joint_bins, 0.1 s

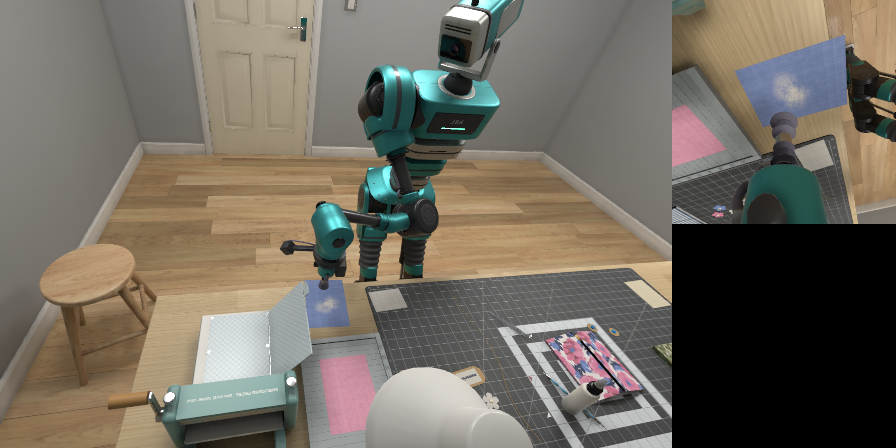R joints 56 -21 65 119 128 112 16, 344 -354 92, -7 0 -100, -99 11 7, 40. Torso joints 455. Camera 831 -489 695, -74 22 -63, 18 98 12

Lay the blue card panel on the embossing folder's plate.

125 127 130 128 133 126 123 255 128
